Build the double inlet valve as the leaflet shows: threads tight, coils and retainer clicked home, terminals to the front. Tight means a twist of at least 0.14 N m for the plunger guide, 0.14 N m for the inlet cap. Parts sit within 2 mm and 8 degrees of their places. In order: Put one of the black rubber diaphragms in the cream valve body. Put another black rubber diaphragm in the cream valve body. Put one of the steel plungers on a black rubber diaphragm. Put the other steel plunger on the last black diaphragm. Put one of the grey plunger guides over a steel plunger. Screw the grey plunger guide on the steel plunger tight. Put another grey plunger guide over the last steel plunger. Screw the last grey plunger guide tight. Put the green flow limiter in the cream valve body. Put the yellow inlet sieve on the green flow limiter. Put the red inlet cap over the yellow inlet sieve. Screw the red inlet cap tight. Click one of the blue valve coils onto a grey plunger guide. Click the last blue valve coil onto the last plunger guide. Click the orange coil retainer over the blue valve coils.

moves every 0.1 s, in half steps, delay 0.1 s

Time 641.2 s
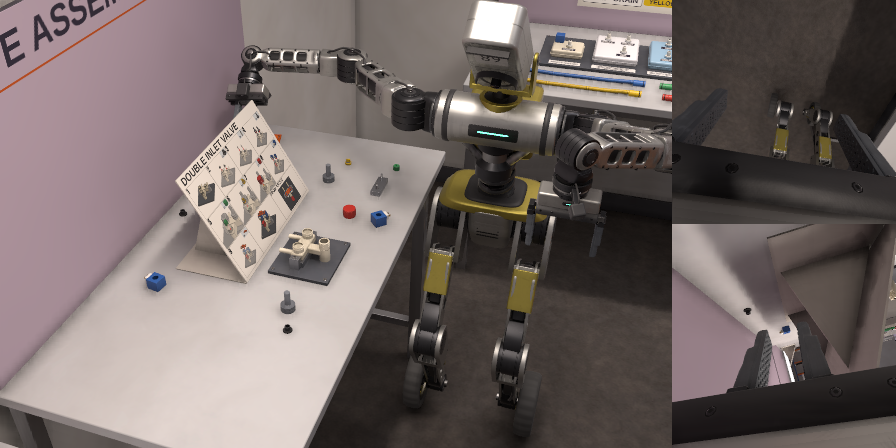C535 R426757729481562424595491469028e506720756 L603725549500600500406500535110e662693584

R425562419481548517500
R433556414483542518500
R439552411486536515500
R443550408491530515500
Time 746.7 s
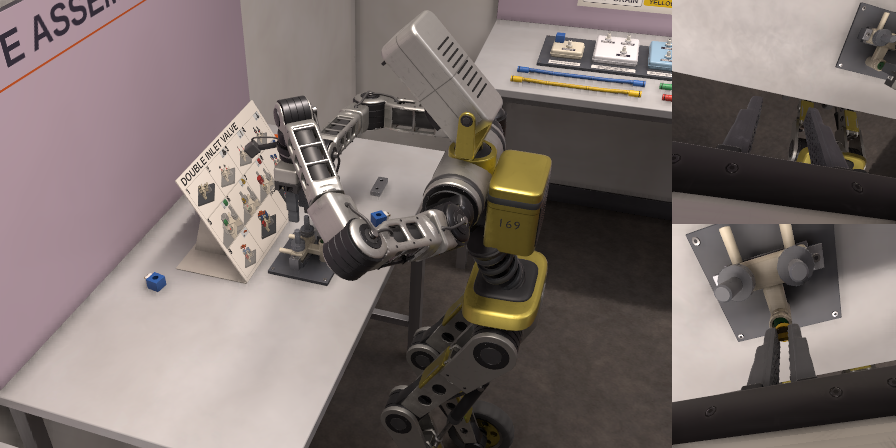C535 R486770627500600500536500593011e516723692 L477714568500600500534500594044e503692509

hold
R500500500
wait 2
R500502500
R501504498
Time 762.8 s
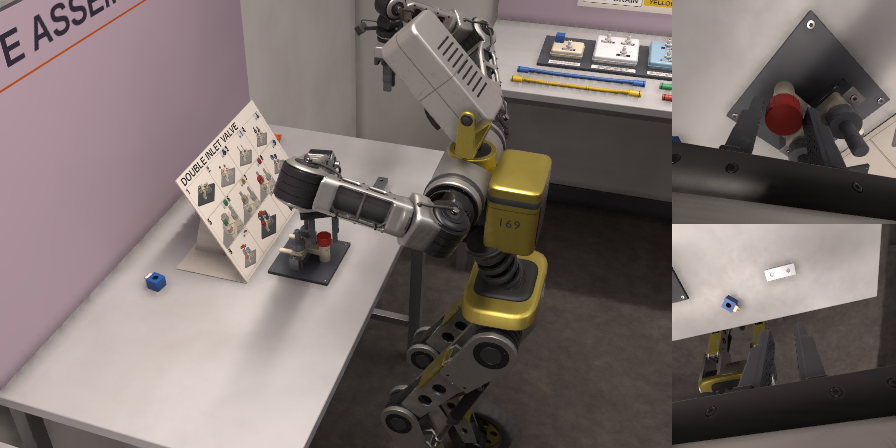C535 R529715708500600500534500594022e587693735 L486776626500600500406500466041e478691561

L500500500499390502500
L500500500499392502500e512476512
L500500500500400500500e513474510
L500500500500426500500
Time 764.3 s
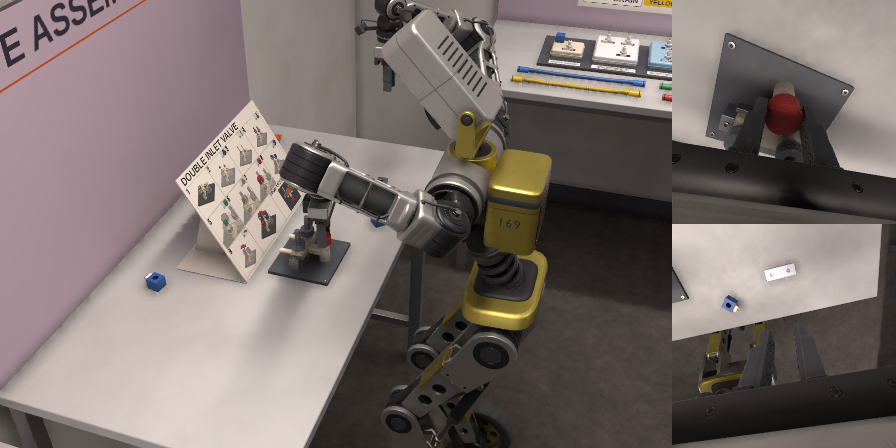C535 R529715708500600500534500594022e587693735 L486776626500600500481500402033e481685564

L500500500500516500500
L500500500500534500500
L500500500500564500500
L500500500500590500500
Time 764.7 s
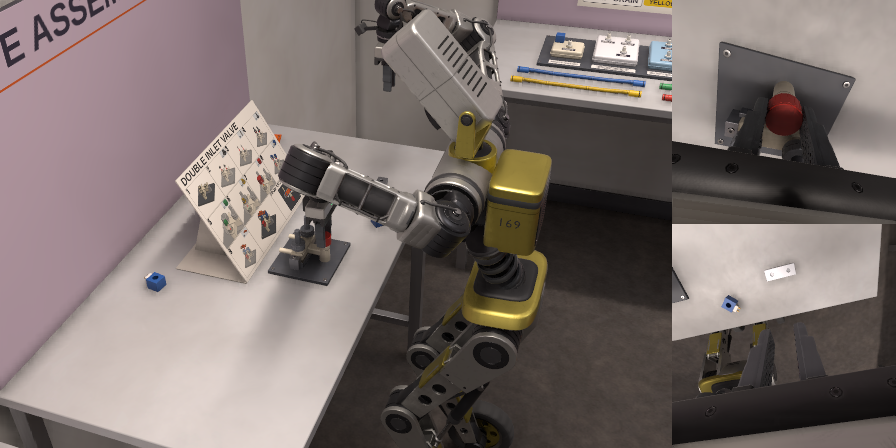C535 R529715708500600500534500594022e587693735 L486776626500600500462500407033e481686563

L500500500500604500500
L500500500500608500500e492518490
L500500500500610500500e492514493
L500500500500612500500e492518493
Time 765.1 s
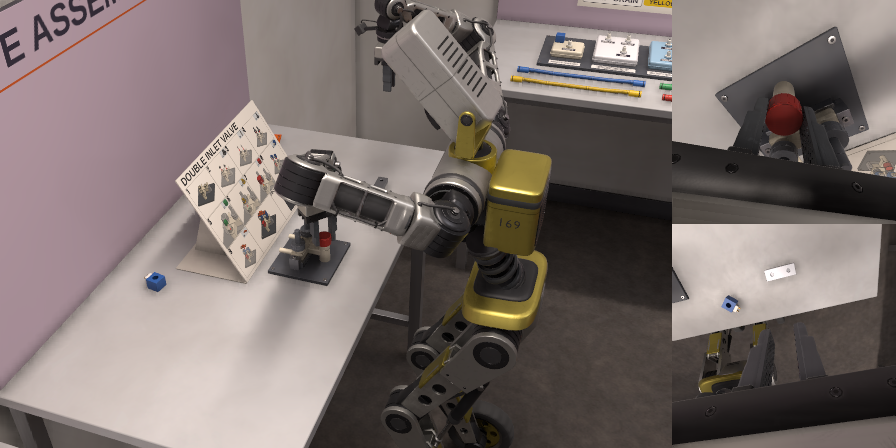C535 R529715708500600500534500594022e587693735 L486776626500600500404500471033e478692561

L501500498500612500500e493518491
L501500498500610500500e493518491
L500500500500610500500e492518493
L500500500500612500500e494516494
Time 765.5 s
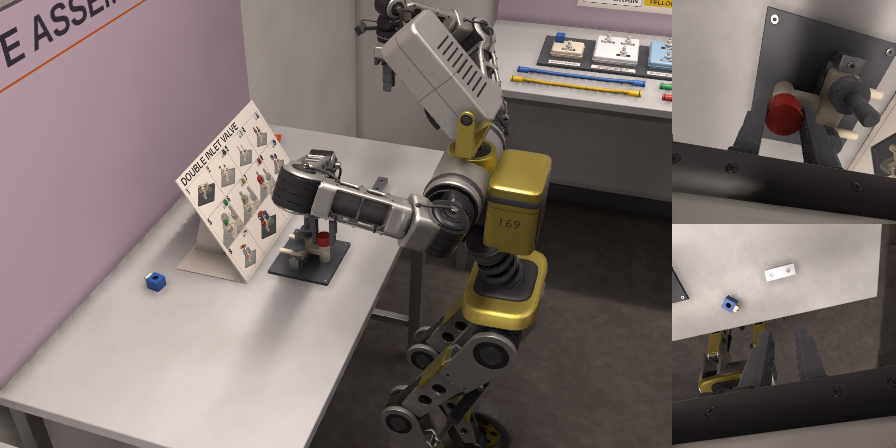C535 R529715708500600500534500594022e587693735 L486776626500600500410500543033e477695560

L500500500500612500500e496516495
L500500500500610500500e494516494
L500500500500610500500e496514495
L500500500500612500500e496514495
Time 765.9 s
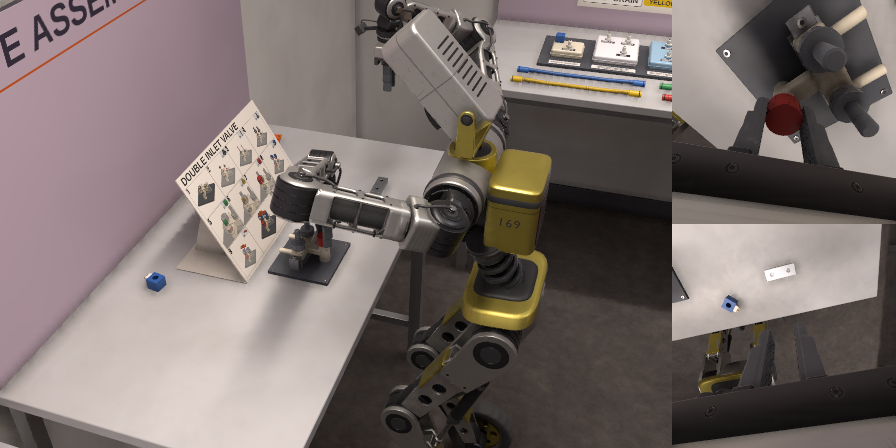C535 R529715708500600500534500594022e587693735 L486776626500600500472500596033e476699558

L500500500500612500500e496514495
L500500500500610500500e496512495
L500500500500610500500e498512496
L500500500500610500500e498512496
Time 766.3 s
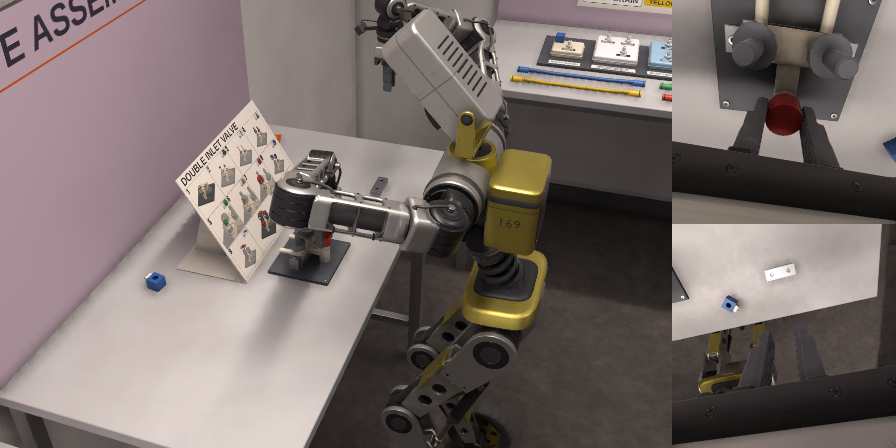C535 R529715708500600500534500594022e587693735 L486776626500600500561500579033e475702557

L500500500500608500500e498512496
L500500500500600500500e497510498
L500500500500576500500e498506499
L500500500500548500500
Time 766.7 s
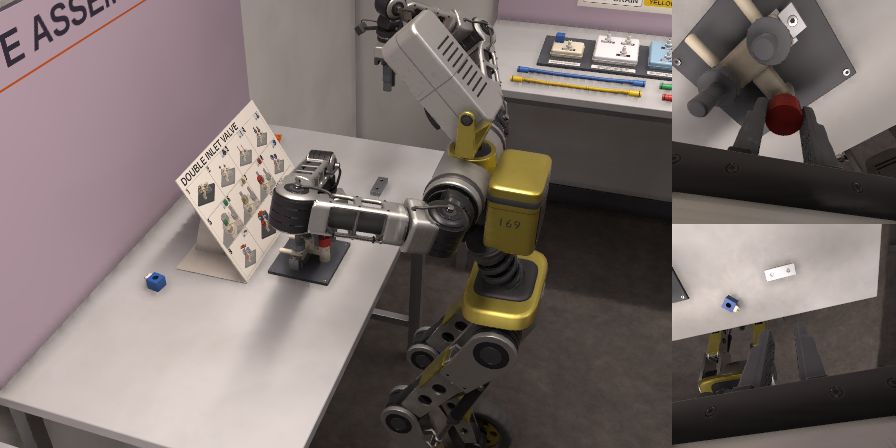C535 R529715708500600500534500594022e587693735 L486776626500600500598500520033e474704557

L500500500500524500500
hold
hold
L500500500500500500514
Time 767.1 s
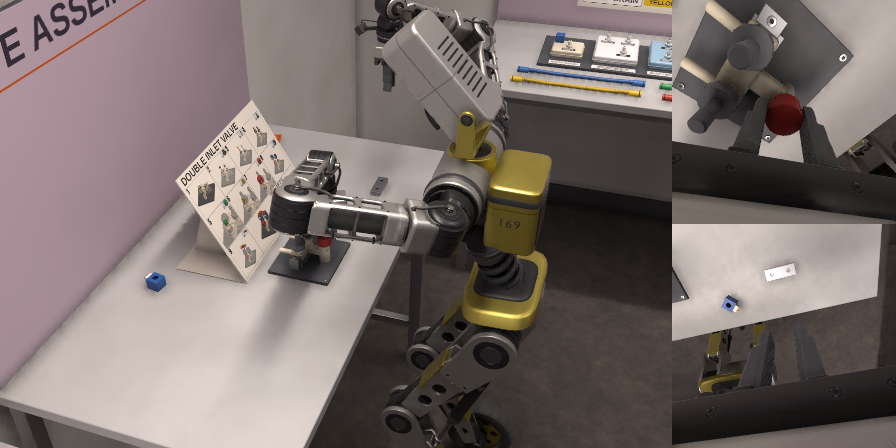C535 R529715708500600500534500594022e587693735 L486776626500600500600500509033e474705557

L500500500500500500509
hold
hold
L500500500500498500500
L500500500500486500500
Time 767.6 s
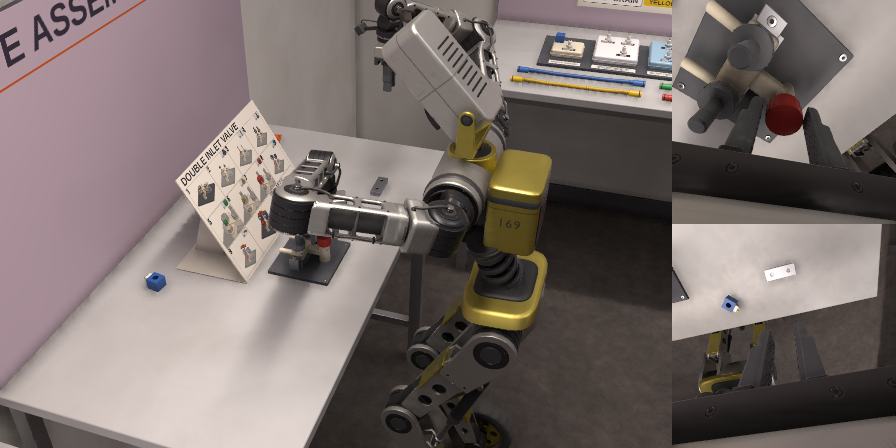C535 R529715708500600500534500594022e587693735 L486776626500600500600500509042e474705557

L500500500500468500500
L500500500500442500500
L501500498500418500500
L501500498500404500500e503486502
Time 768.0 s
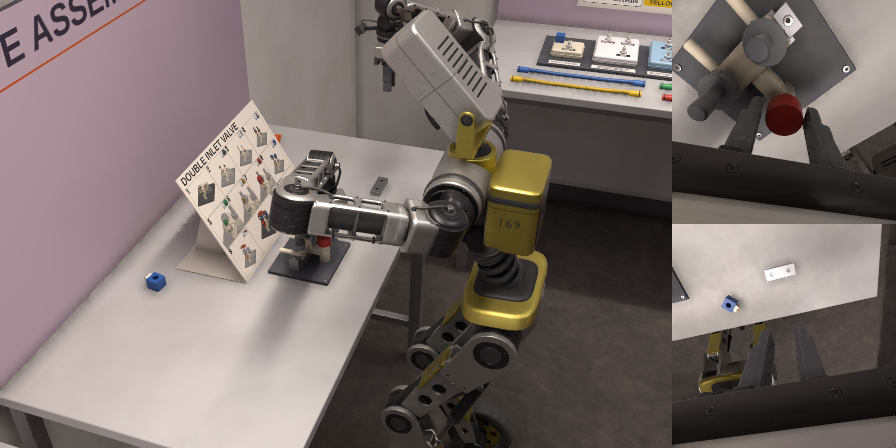C535 R529715708500600500534500594022e587693735 L486776626500600500591500541042e474704557

L500500500500398500500e502484504
L500500500500398500500e502488504
L500500500500396500500e503488502
L500500500500396500500e503488502
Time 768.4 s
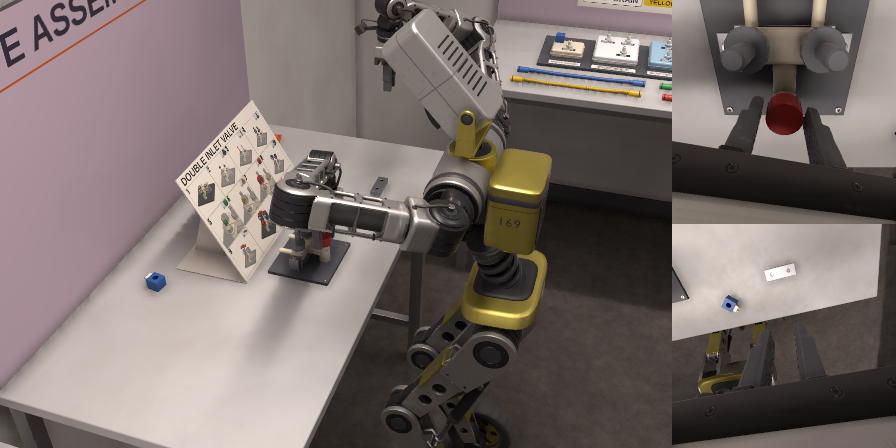C535 R529715708500600500534500594022e587693735 L486776626500600500537500593042e475701558

L500500500500396500500e503488502
L500500500500396500500e503486502
L500500500500396500500e505486503
L499500502500396500500e505486503
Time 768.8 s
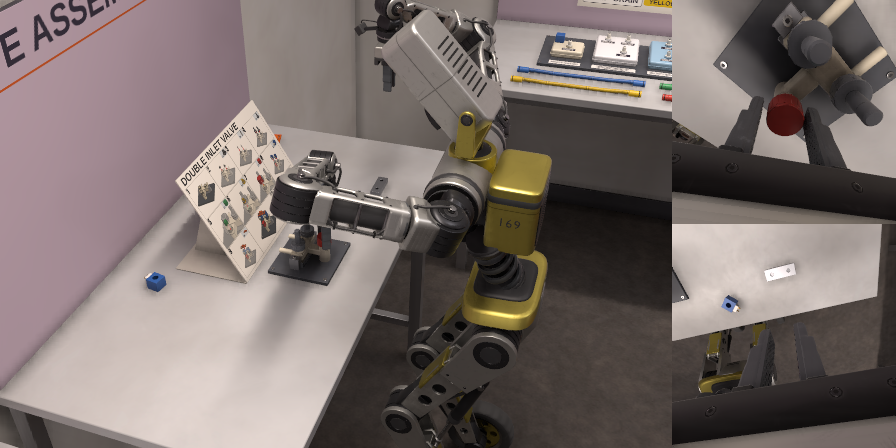C535 R529715708500600500534500594022e587693735 L486776626500600500460500592042e476698559

L500500500500396500500e505486503
L500500500500396500500e505484503
L500500500500396500500e504484505
L500500500500396500500e504484505
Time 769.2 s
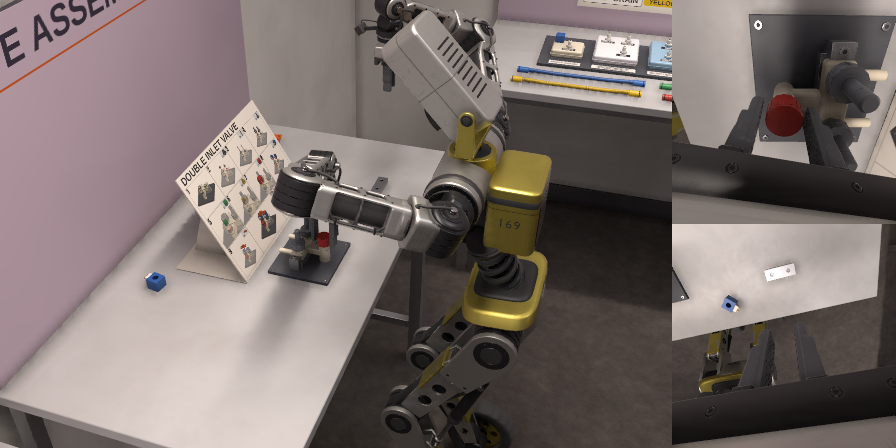C535 R529715708500600500534500594022e587693735 L486776626500600500411500545042e477696559

L500500500502396501500e506484506
L500500500500396500500e508482507
L502498501500396500500
L500498500500396500500
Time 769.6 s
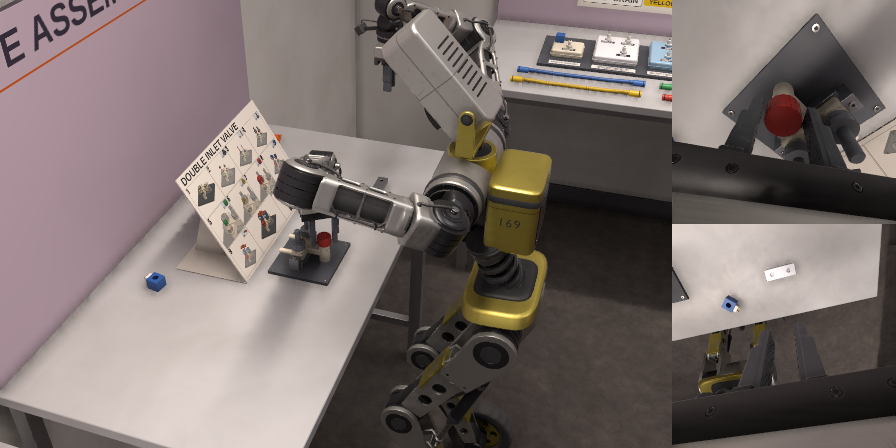C535 R529715708500600500534500594022e587693735 L486776626500600500405500468042e478692561

L500500500500398500500
L500500500500400500500
L499500502500408500500e512476512
L500500500500432500500
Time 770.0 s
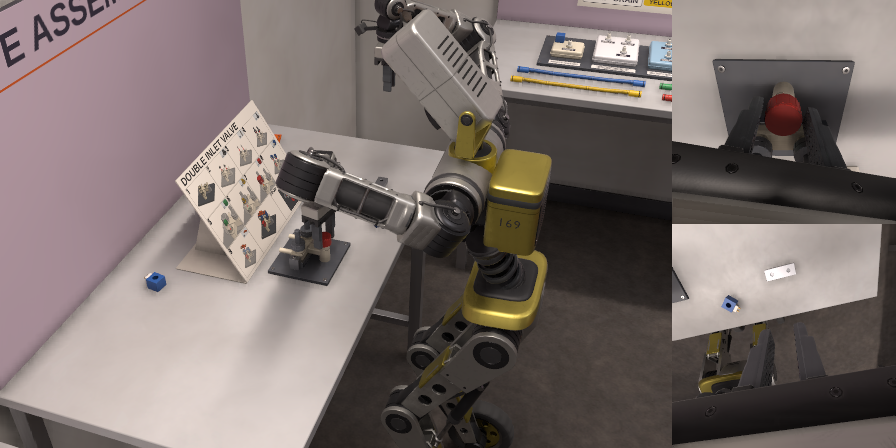C535 R529715708500600500534500594022e587693735 L486776626500600500454500411042e480688562

L500498500500458500500
L503500499500480500500
L500500500
hold
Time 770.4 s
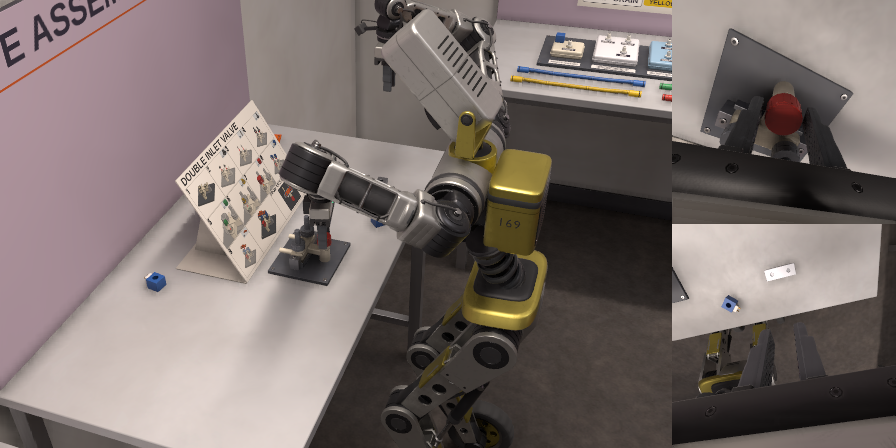C535 R529715708500600500534500594022e587693735 L486776626500600500489500401042e481685564

L500500500500500500500
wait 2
L500500500500500500460
L500500500500500500460
L500500500500500500460
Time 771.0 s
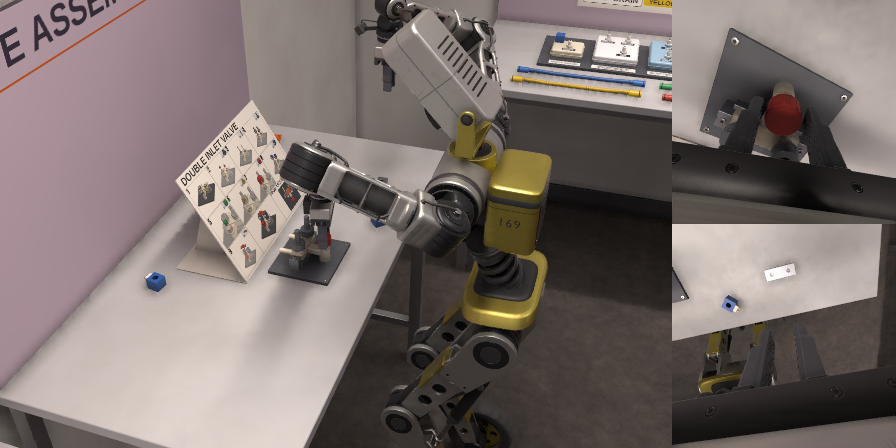C535 R529715708500600500534500594022e587693735 L486776626500600500490500401040e481685564

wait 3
L500500500500502500500
L500500500500514500500
L500500500500532500500
L500500500500560500500
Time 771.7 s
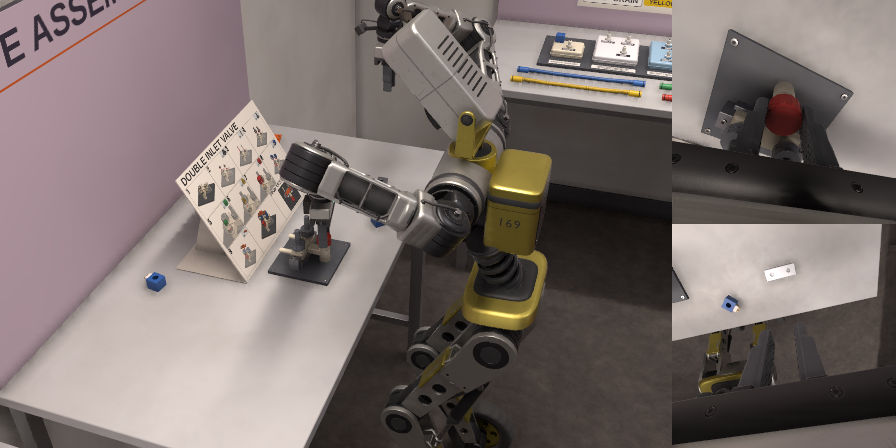C535 R529715708500600500534500594022e587693735 L487776626500600500485500401032e481686564

L500500500500586500500
L500500500500600500500
L498500499500604500500
L498500499500606500500e493516491
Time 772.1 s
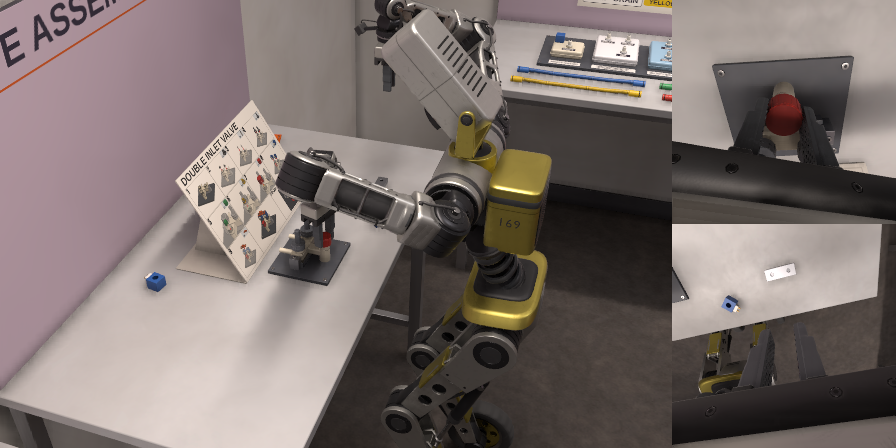C535 R529715708500600500534500594022e587693735 L486776626500600500433500426032e479690562

L498500499500606500500e494514494
L498500499500606500500e492518493
L498500499500606500500e492518493
L497500501500608500500e494516494
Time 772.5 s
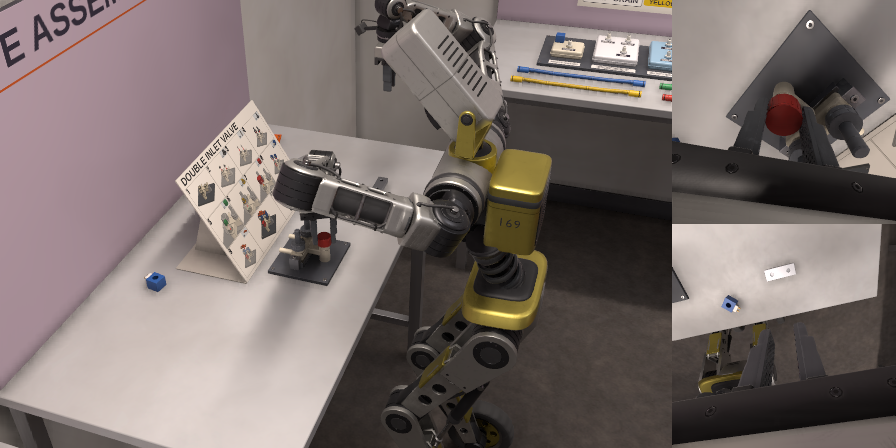C535 R529715708500600500534500594022e587693735 L486776626500600500400500497032e477694560

L497500501500608500500e494516494
L497500501500606500500e496516495
L497500501500606500500e496514495
L497500501500606500500e496514495
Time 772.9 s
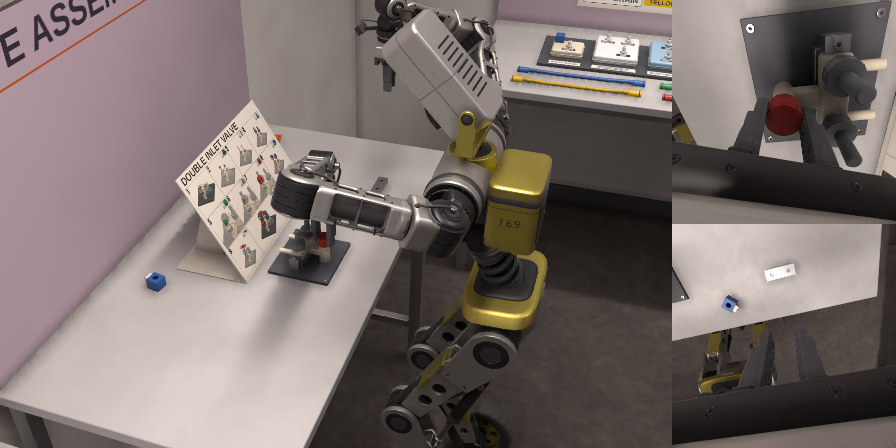C535 R529715708500600500534500594022e587693735 L486776626500600500436500577032e476698559

L497500501500606500500e495514497
L499500502500606500500e495514497
L499500502500608500500e497512498
L500500500500608500500e498512496
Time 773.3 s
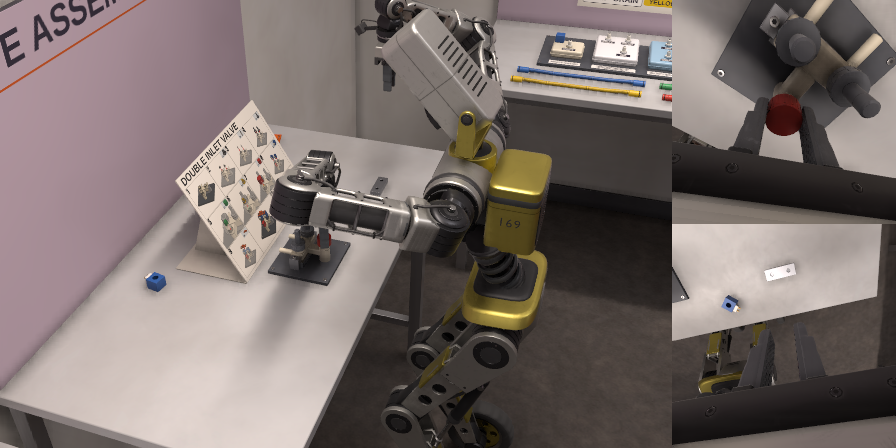C535 R529715707500600500534500594022e587693735 L486776626500600500512500599032e475701558

L500500500500606500500e498512496
L500500500500602500500e497510498
L500500500500596500500e498508499
L500500500500576500500
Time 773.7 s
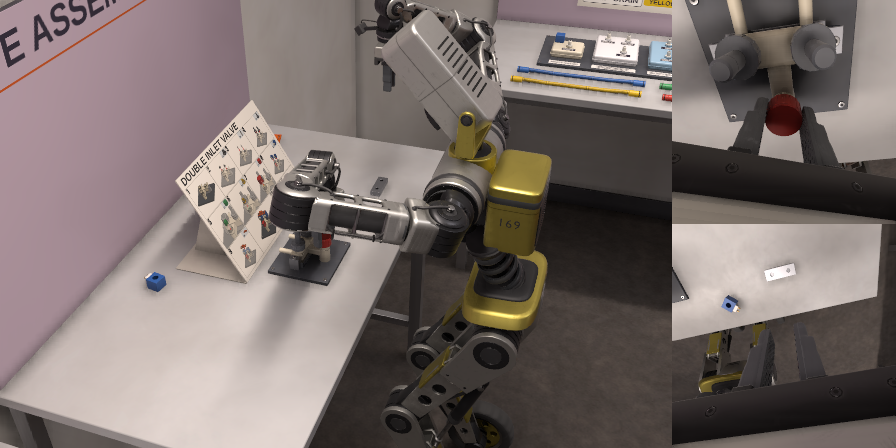C535 R529715708500600500534500594022e587693735 L486776626500600500571500570033e475703557

L500500500500550500500
L500500500500526500500
hold
hold
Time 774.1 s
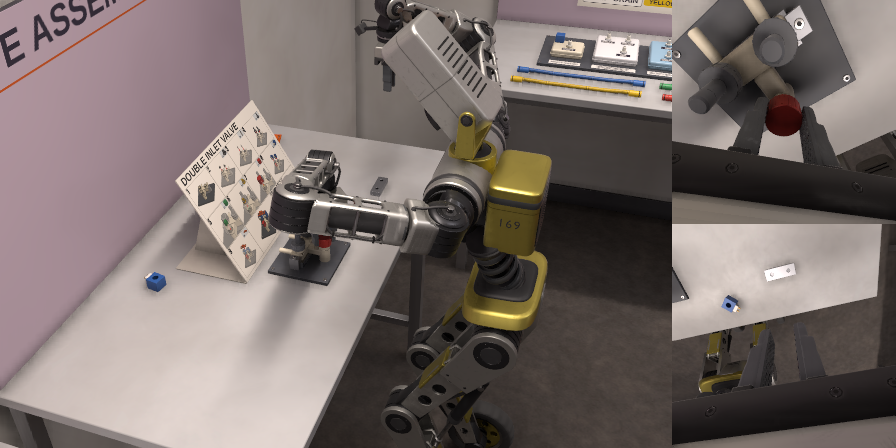C535 R529715708500600500534500594022e587693735 L486776627500600500593500538033e474704557

R500510493500496500525 L500500500500504500514
R497524485500492500500 L500500500500504500511
R493544473500486500500
R491562460500478500500
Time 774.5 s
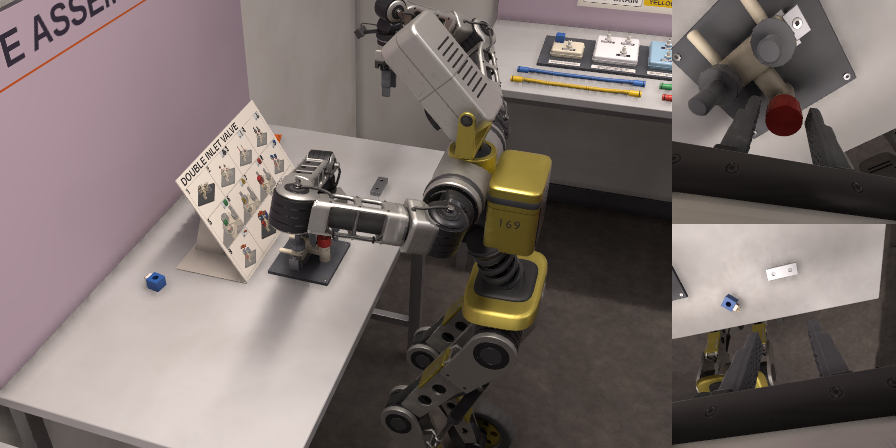C535 R529717706500600500531500595047e587694735 L486776626500600500593500536046e474704557

R488582446500470500500e486508504 L500490500
R486596438500466500500e477506503 L499476497500498500500
R486602434500464500500e464508502 L497454485500494500500
R485606431499462502500e452508499 L494434471500488500500
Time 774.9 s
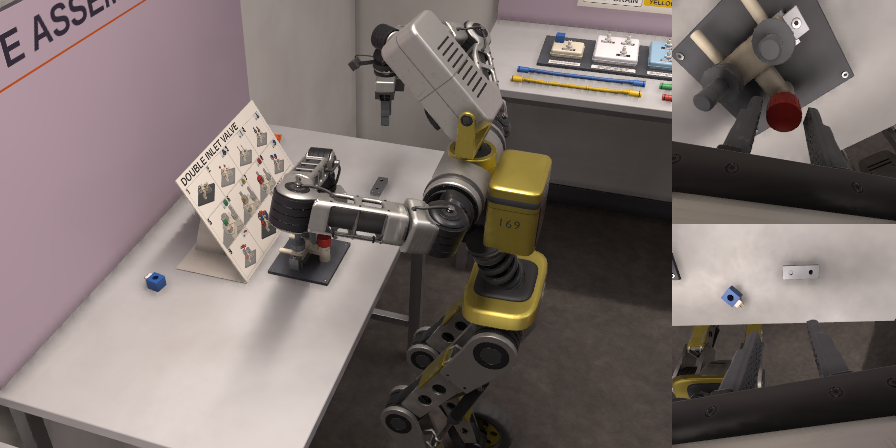C535 R526737693500600501508499600047e581696736 L486773626500600500593500537043e475702555

R486606429497462501500e442506496 L490418450500480500500
R489606433497462501500e429508491 L486412429500470500500
R488604435499464502500e418514486 L485410407500462500500
R485598435499466502500e411518478 L482410392498456499500
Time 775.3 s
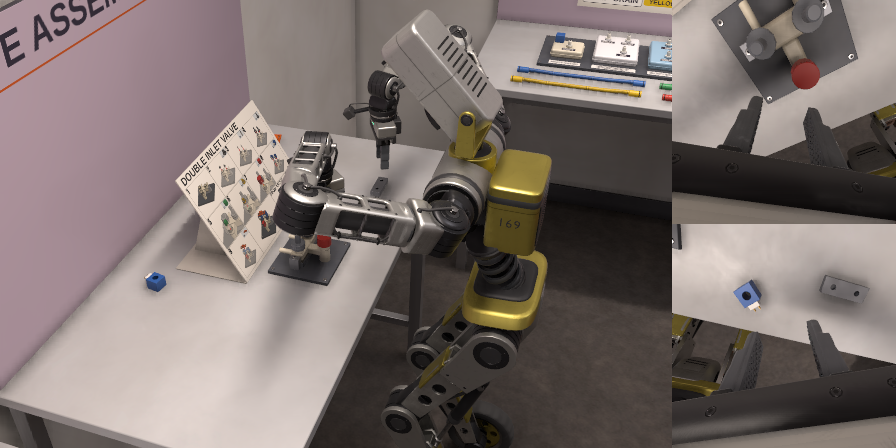C535 R524758680501600500482500598047e570697735 L484757616500600501587500550043e479696544

R489586445500472500500 L479410386498454499500
R492574458499478502500 L480410384498452499500
R494554475499488502500 L481408387498452499500
R497536489499494502500 L481408391498454499500e553504434
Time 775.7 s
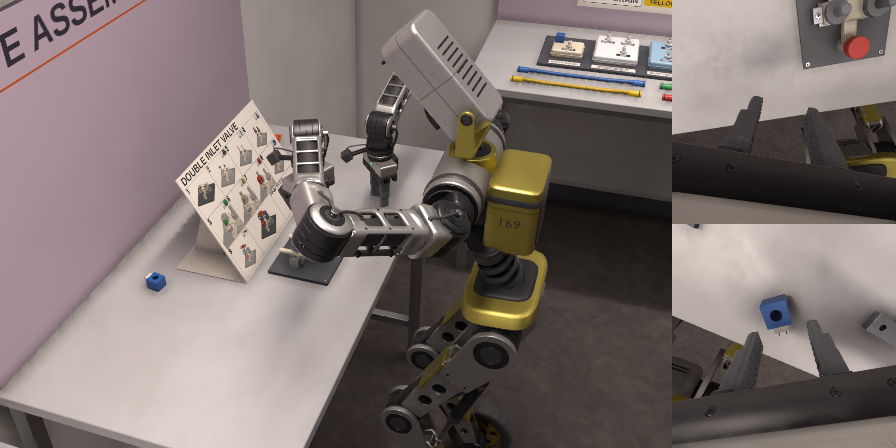C535 R522777668500600500461500592047e553702730 L480737591500600501565499576043e491694521

R498518496 L483416406498460499500
L488428426498470499500
L492448451497480501500e520492486
L495468469497486501500e519484491
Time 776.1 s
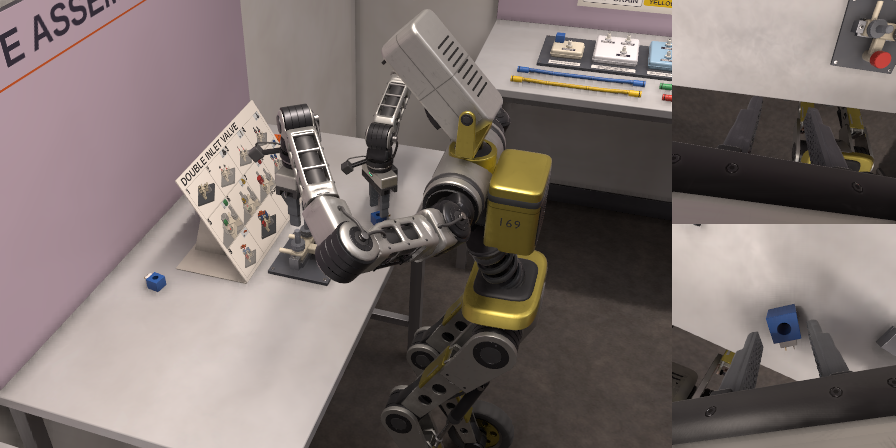C535 R521782666500600500459500591047e550704729 L477719571500600501540499592043e500695510

L496486486e512488495
hold
hold
R500500500 L500500500500500500500
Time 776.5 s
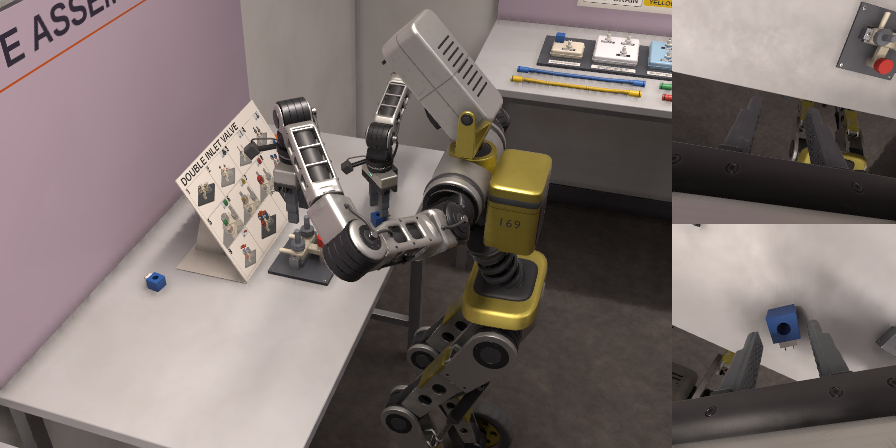C535 R521782667500600500459500591047e550704729 L476715567500600500534500594043e503693509

R500502500
R500510500
R500518500501500498500
R501528498
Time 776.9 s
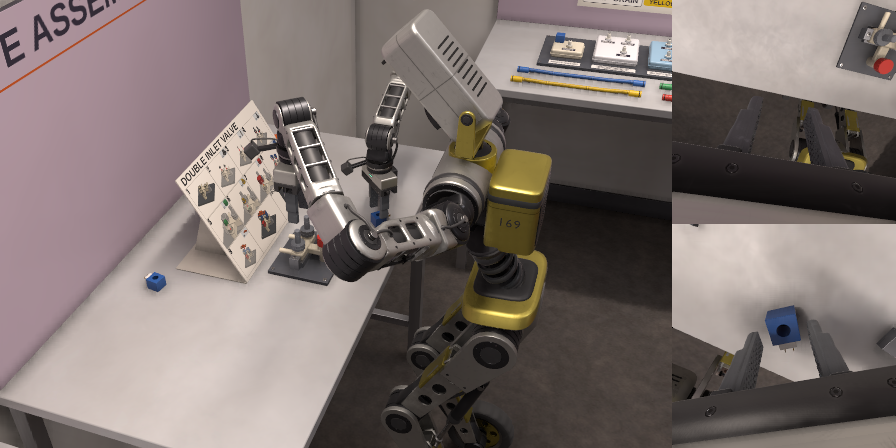C535 R521783667500600500459500591047e550705729 L476715567500600500534500594043e503693509

R501534498
R501528498
R500518500
hold
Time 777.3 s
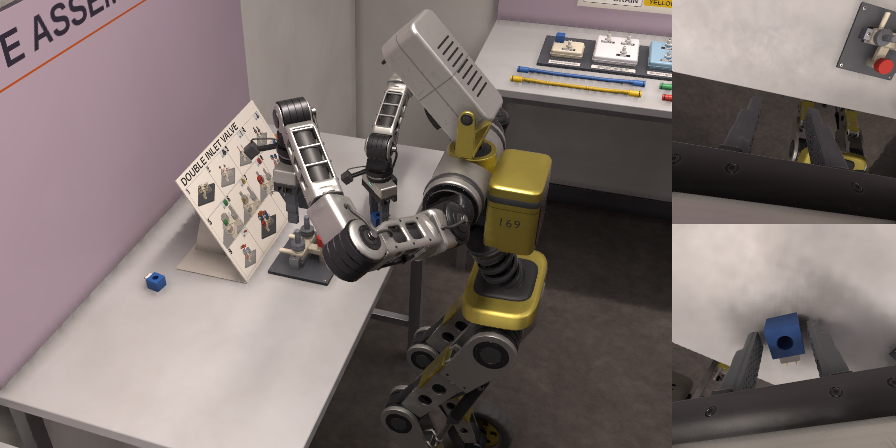C535 R521790666500600500459500591047e547708728 L476715567500600500534500594043e503693509

hold
hold
R500500500500500500460
R500500500500500500460
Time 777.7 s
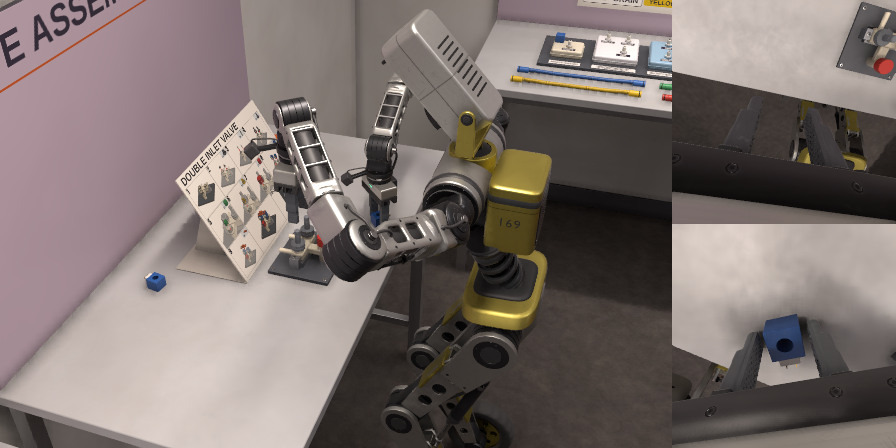C535 R521790666500600500459500591032e547709728 L476715567500600500534500594043e503693509

R500500500500500500468
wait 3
R500494500
R500486500
R500468500e511476502
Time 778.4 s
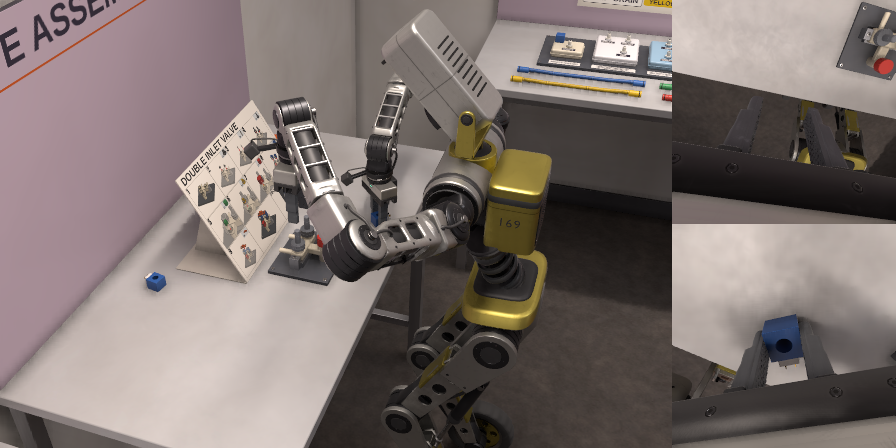C535 R521789666500600500459500591031e548708728 L476715567500600500534500594043e503693509

R500448500e517466503
R500434500e521464503
R501430498e522464502
R503442499e518470501
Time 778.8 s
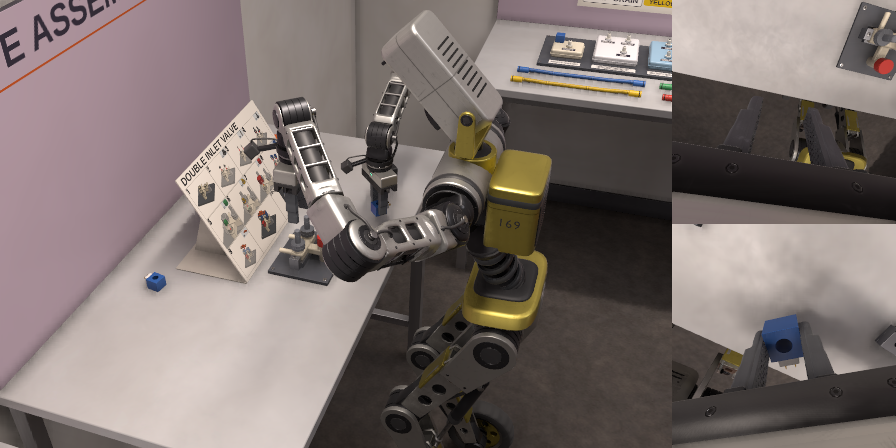C535 R521779666500600500459500591031e551703729 L476715567500600500534500594043e503693509

R502460501
R500478500
hold
hold
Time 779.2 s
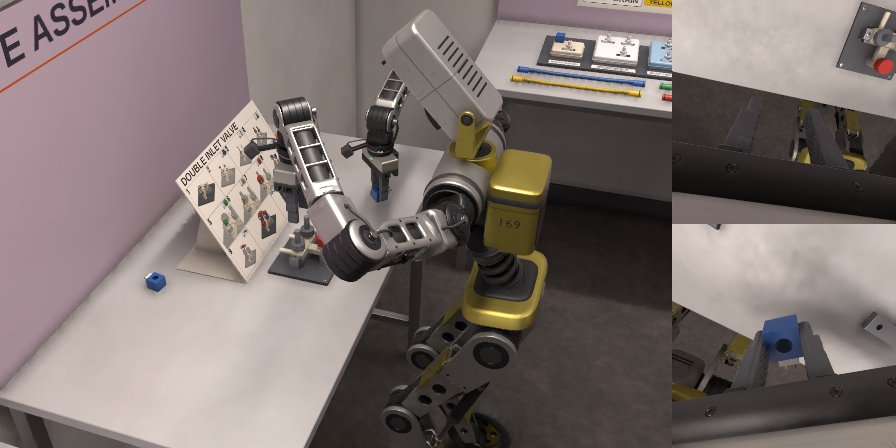C535 R522770666500600500459500591031e553698729 L476715567500600500534500594043e503693509

hold
B504500500
B517500501
B532500503
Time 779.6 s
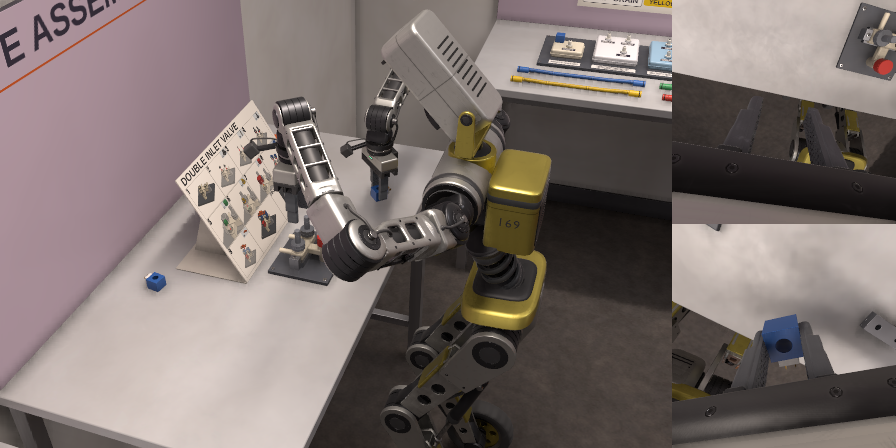C535 R521770667500600500459500591031e553698729 L476714567500600500534500594043e502693509

B542500504
B543500504
B534500503
B517500501
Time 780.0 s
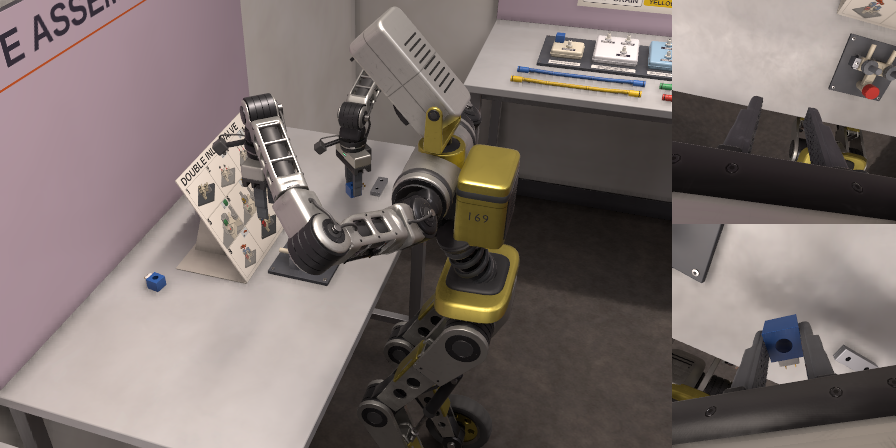C535 R503770672500600500458500591031e537698734 L459715573500600500533500594043e488693514

R503498499
hold
hold
hold
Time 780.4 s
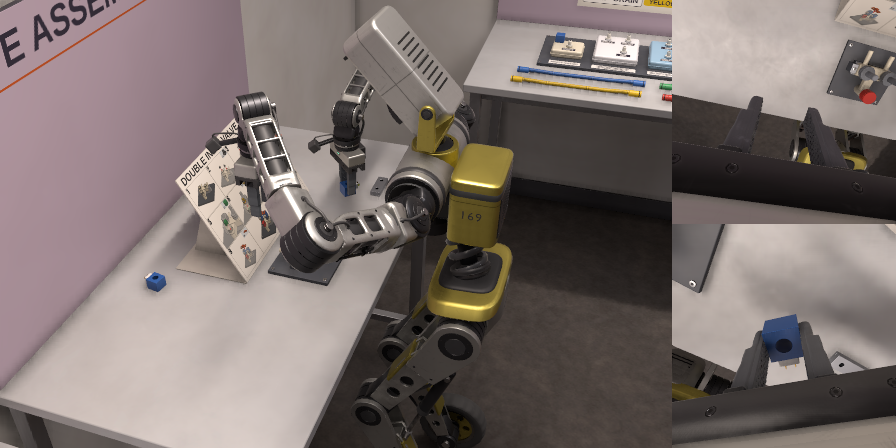C535 R502770673500600500458500591031e532698736 L458715573500600500533500594043e484693515

hold
hold
R493486489500506500500 L489508498500490500500
R484472476500514500500 L476518497499478497500
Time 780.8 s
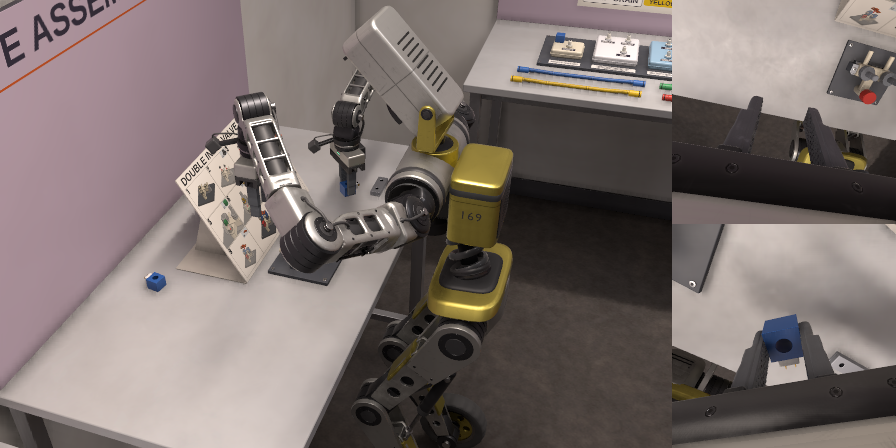C535 R501769673500600500459500591031e532698736 L457715573500600500532500595043e484693515

R467452457500528500500 L455532494499458497500
R453442438500540500500 L437544497500438496500
R439454418500552500500e433454421 L417560502501418494500e479504516
R429472404500560500500e428460406 L405572507501402494500e474502524
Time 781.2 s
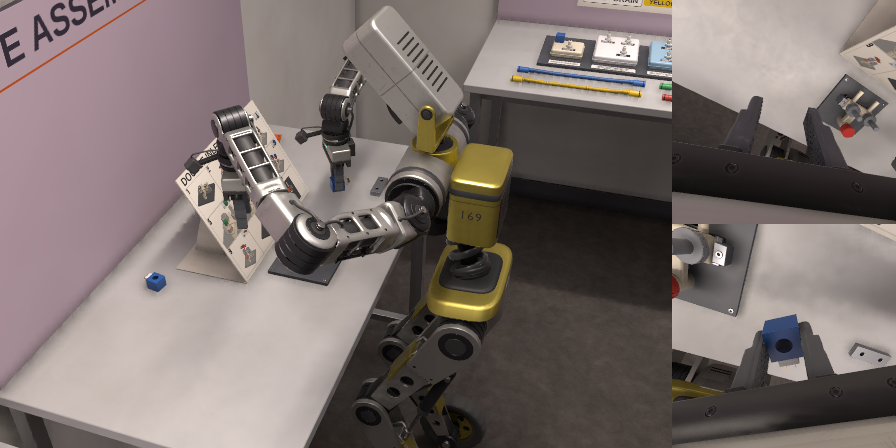C535 R493759662500600501482499598031e525692728 L446723573503600501495500600043e482695516

R430488405499560502500e432476406 L402578512503396495500e468504530
R438500417499554502500e445490416 L403578519505394496500
R453512438497542501500e459500436 L404576529505394496500
R466522459497528501500 L406576537506394497500
